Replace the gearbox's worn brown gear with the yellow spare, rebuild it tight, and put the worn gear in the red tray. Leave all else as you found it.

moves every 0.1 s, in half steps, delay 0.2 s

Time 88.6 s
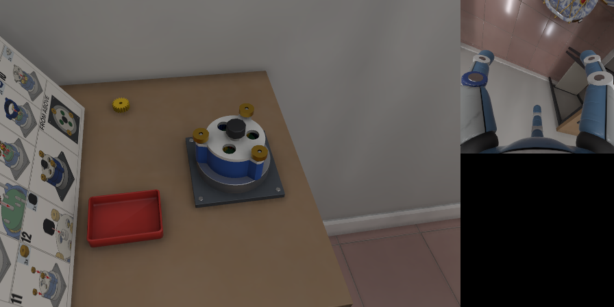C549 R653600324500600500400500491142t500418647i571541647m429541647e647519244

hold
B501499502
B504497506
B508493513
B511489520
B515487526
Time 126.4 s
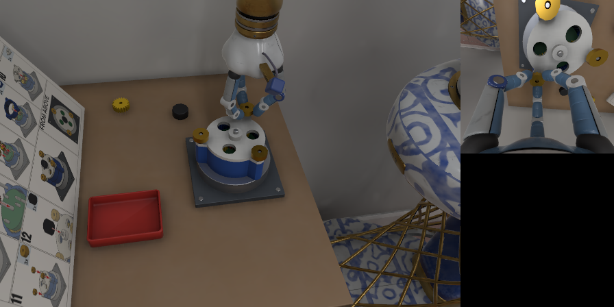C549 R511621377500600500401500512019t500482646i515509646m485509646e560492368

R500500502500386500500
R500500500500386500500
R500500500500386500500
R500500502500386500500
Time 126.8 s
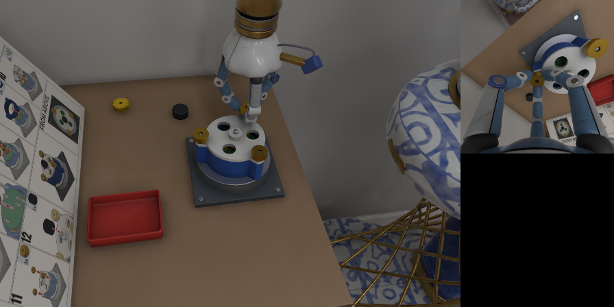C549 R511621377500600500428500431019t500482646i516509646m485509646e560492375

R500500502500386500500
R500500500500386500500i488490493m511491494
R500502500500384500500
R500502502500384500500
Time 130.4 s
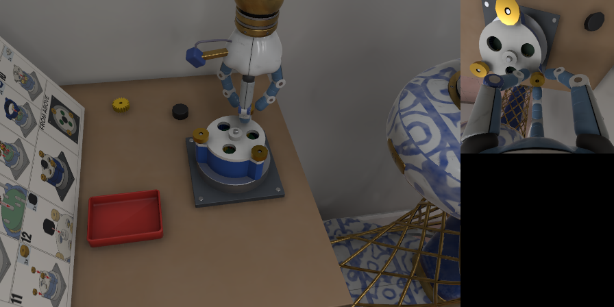C549 R511620378500600499528501596030t500477647i520511646m480512646e558495353

R500500498500614498500
R500500500502614500500t500504500i497499500m503498500
R500500500502616500500t500505500i496498500m504498500
R500500500500602500500t500505500m504498500
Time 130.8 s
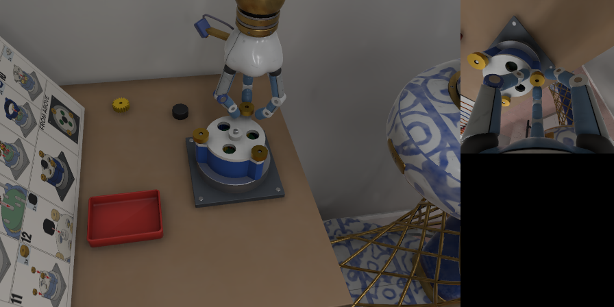C549 R511620378500600499592500539030t500477647i520511646m480512646e557499344

R500500500500556500500i496498500m504498500
Rt500501500i499500500m500499500
Rt500505497i494497497m505497497
Rt500510495i490494494m510494494
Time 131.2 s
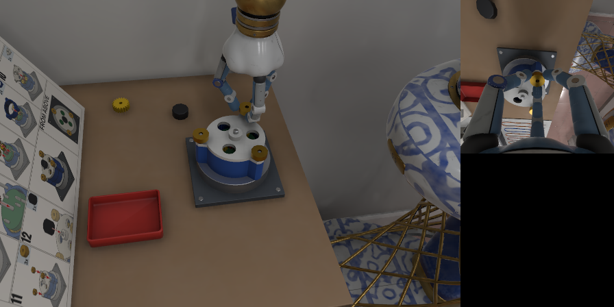C549 R511620378499600500596501471022t500481647i517510647m483510647e556502337

R500500502500484500500t500512494i487492493m513492493
R500500502500442500500m512493494
R502498500500402500500
R502498500500386500500m513495494
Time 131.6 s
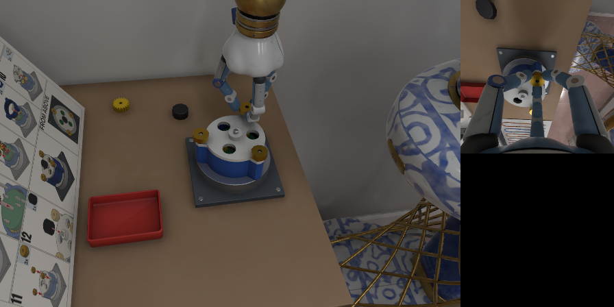C549 R511621378500600500597501475020t500482646i515509646m484508646e556502337

R500498502500386500500
R500498502500384500500
R500498502500384500500
R500498502500384500500
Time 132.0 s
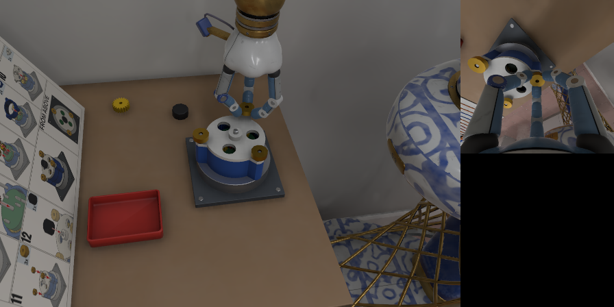C549 R511621378500600500585500553019t500482646i515509646m484508646e557498346

R500498502500386502500
R500498502500386500500
R500498502500386500500
R500498500500386500500i489491493m513496494
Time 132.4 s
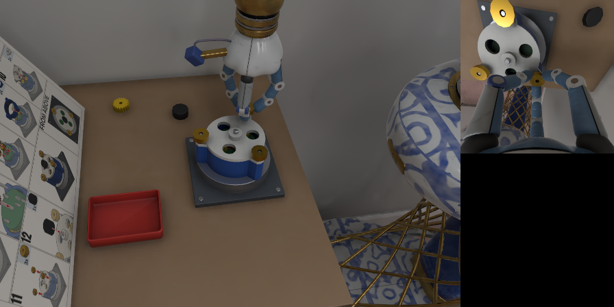C549 R511621378500600500512500599019t500482646i515509646m484508646e558495354

R500498502500384500500
R500498502500384500500
R500498500500384500500
R500498500500386498500
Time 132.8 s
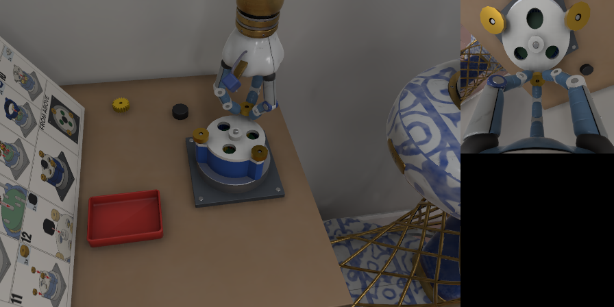C549 R511621378500600500430500572019t500482646i516509646m485508646e559493362

R500498500500386498500
R500498500500386500500
R500498500500386500500
R500498500500384500500
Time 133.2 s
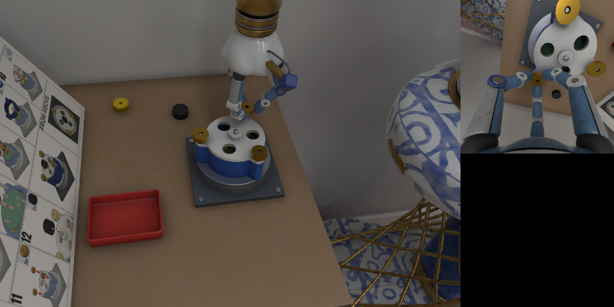C549 R511620378501600500400501502019t500483646i516509646m485509646e560492369

R500498500500384500500
R502498500500384500500
R502498500502384498500
R502498500502386498500
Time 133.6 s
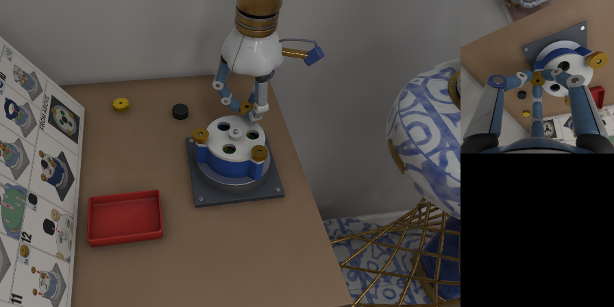C549 R511620378500600500444500417019t500483646i516509646m485509646e561492376

R502498500500386500500
R502498500500386500500
R502498502500384498500
R502500502500386498500
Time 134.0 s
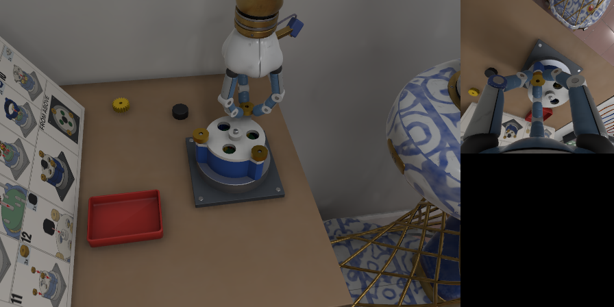C549 R511620377500600500529501404019t500483646i516509646m485509646e561493383

R502500502500386498500
R504500501500384498500t500510496i487492493
R502500502500400500500
R502500502500446500500
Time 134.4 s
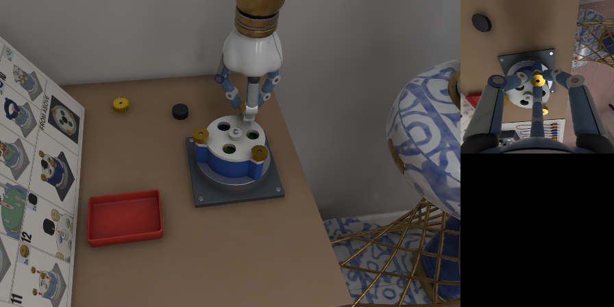C549 R511620377500600500593500463019t500483646i516509646m485509646e562495392

R502500502500484500500
hold
hold
R502492502
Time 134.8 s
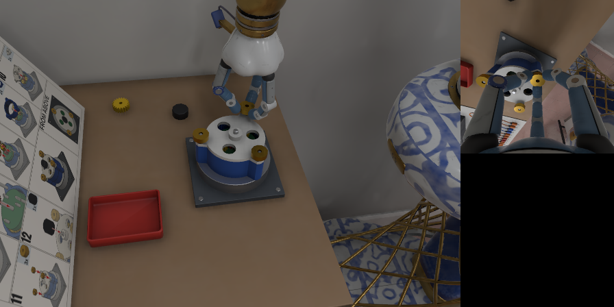C549 R511620377499600500599501510019t500483646i516509646m485509646e563496396

R503482504500506498500
R504474510500528500500
R505472517500554500500
R507482527500580500500
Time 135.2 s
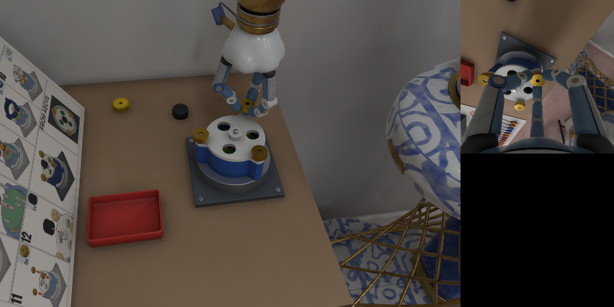C549 R511618377500600500600500509019t500483646i516509646m485509646e564495396

R509496539500598500500
R510506543500604500500
R510512543500604500500
R509518541500604500500
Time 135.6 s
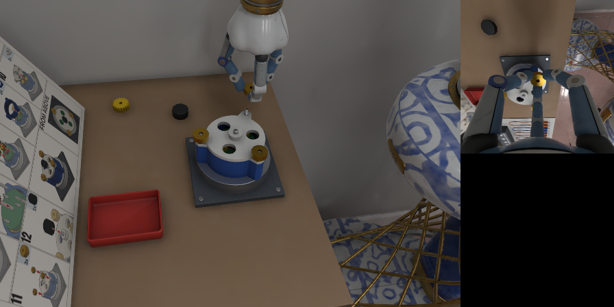C549 R512614382499600500593501462019t500483646i516509646m485509646e568492393

R509522539500604500500
R508526535500604500500
R508530533502604500500
R507532529502604500500
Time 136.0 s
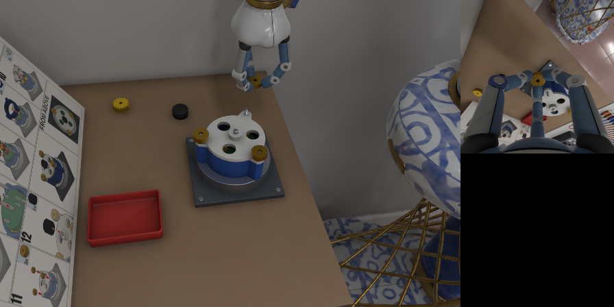C549 R514618392500600500537500407019t500483646i516509646m485509646e566492391

R507536527500604502500
R506538523500604502500
R505540519500604500500
R502542514500606500500e460526479
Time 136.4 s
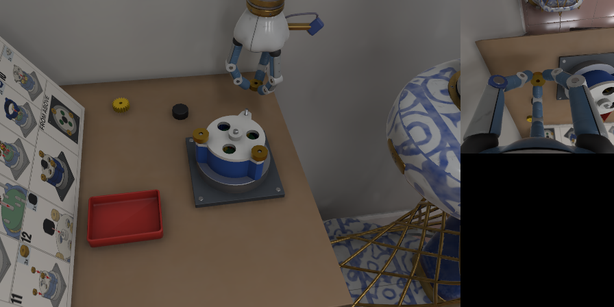C549 R516625399500600500457500410019t500483646i516509646m485509646e561495390

R502542510502602500500e459528477
R501536506502580500500e469524485
R502530502500554500500
R500522500500526502500
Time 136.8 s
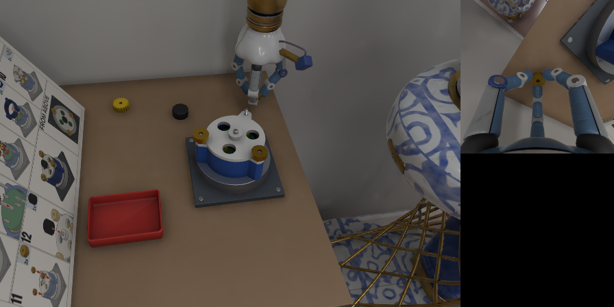C549 R517636403501600500403501477019t500483646i516509646m485509645e552501386

R500516500500508502500t501510496i486493493m511495495
Rt501506497i490495495m506497497
R500502500t501505498i492496496m505498498
Rt500502499i497498499m502499499
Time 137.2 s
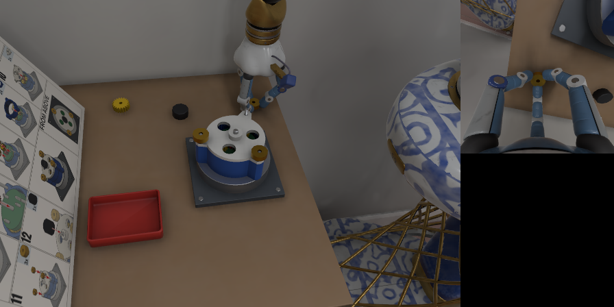C549 R517641403500600500400500503019t500483646i516509646m485509646e549504386

Rt500499500i501499500m501500500
Rt500499500i501500500m500501500
Rt500498500i501500500m499501500
Rt500498500i502501500m498501500
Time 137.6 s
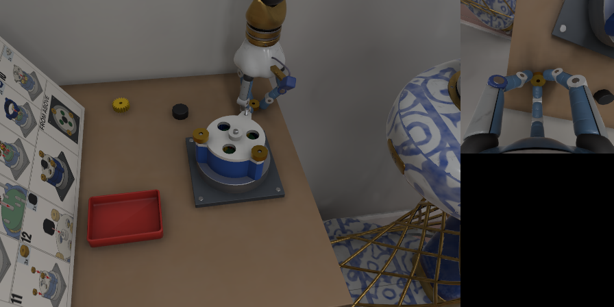C549 R517642403500600500400500503021t500482646i517510646m484510646e548505386

Rt500494500i505503500m495503500
Rt500494500
Ri502502500
Rm498501500
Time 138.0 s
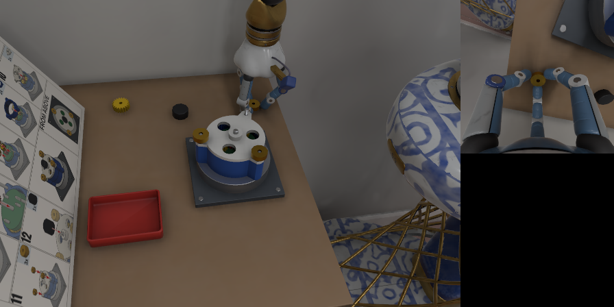C549 R517641403500600500400500503025t500480646i519511646m483511646e548505386

hold
hold
R500476500500508500500
R500450498500524500500
R497438492500558500500
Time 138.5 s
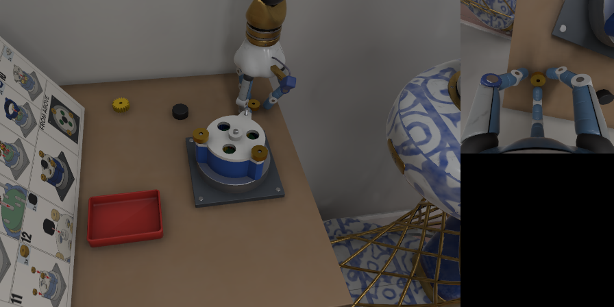C549 R517641403500600500400500503035t500474646i522513647m478513646e548505386

R492432487500592500500
R485434474500608500500
R479438463498612498500
R472448454498610498500
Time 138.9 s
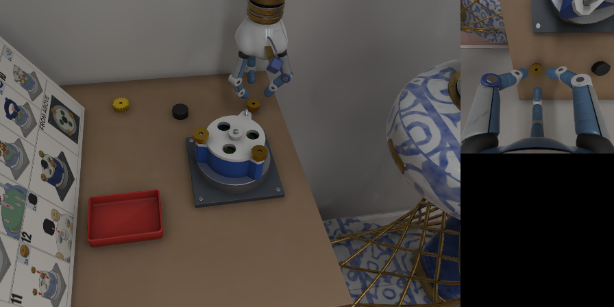C549 R516628402500600500410500544035t500474646i522513647m478513646e555497378

R468458447500608498500
R465468441500610500500
R463476439500612500500
R463484438500612498500
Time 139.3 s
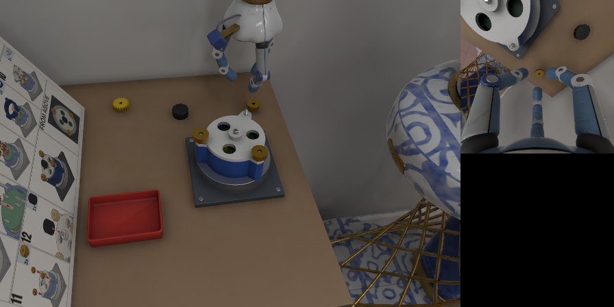C549 R511616392500600500474501597035t500474646i522513647m478513646e558494363

R462488436500610498500
R462494436500610500500
R460502436500610500500
R461510438500608500500e487546427
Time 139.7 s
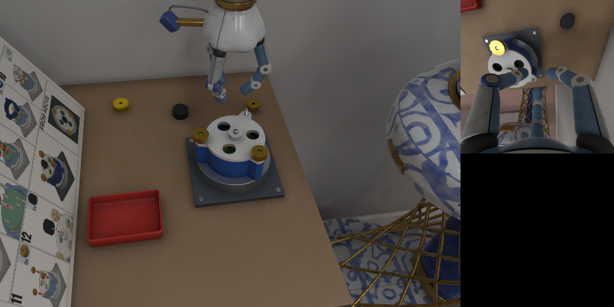C549 R503612380500600500548500588035t500474646i522513647m478513646e557497347

R466518443500604500500
R477530461500586502500
R489536484500560502500
R497532494498532500500
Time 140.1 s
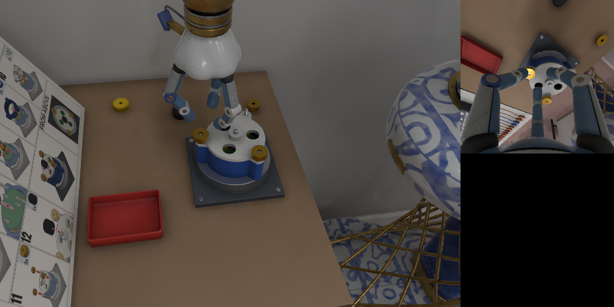C549 R494614364501600500599499514035t500474646i522513647m478513646e555507332

R500522500498510500500t500503500i498498500m501499500
R500510502t500505500i496497500m503498500
hold
Rt500505500i496498500m503498500
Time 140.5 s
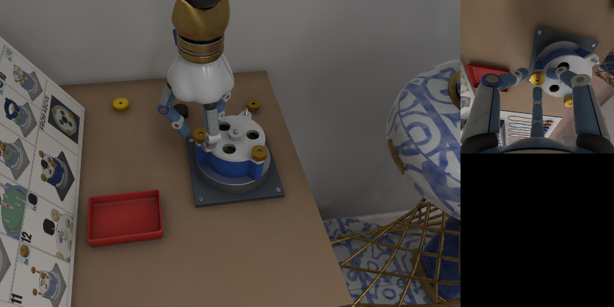C549 R492621362500600500599500485034t500475646i522513647m478513646e552513329

Rt500505500i496498500m503498500
Rt500505500i496498500m503498500
Rt500499500i499500500m503498501
Rt500499500m501499501
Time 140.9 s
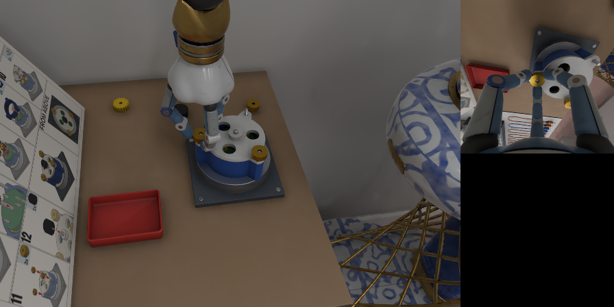C549 R492621362500600500599500485025t500481647i518510647m481511646e552513329

Rt500507497i492495496m506496497
Rt500512495i486492493m512493493
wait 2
R500500500500452500500
R500500500500402500500
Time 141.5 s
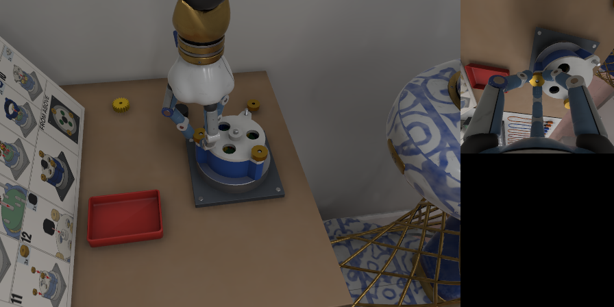C549 R492621362500600500599500485020t500483646i516509646m484510646e552513329

R500500500500386502500t500511495i487491493m512494494
R502498498500384502500t500512495i486490492m514493493
R502498498500384500500t500514494i484489491m516492492
R502500500500384500500t500515493i483489490m516491491
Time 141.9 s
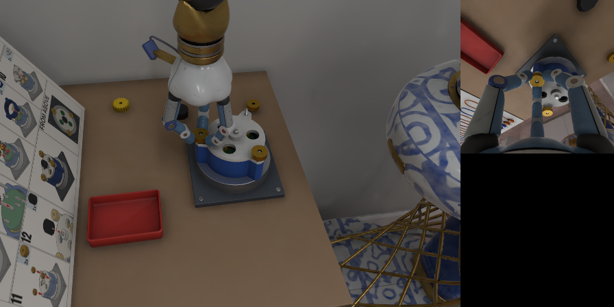C549 R492621362500600500585501552019t500483646i515509646m484509646e551509334

R502500500500384500500
R502500500500386500500t500514493
R502500502500384500500
R502500502500384500500
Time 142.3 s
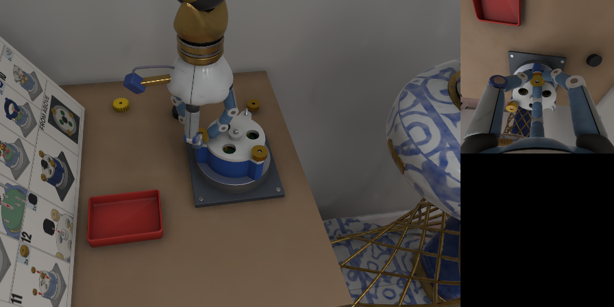C549 R492621362500600500523500597019t500483646i515509646m484509646e551505343

R500500502500386500500
R500500502500386500500
R500500502500386500500
R500500502500386500500
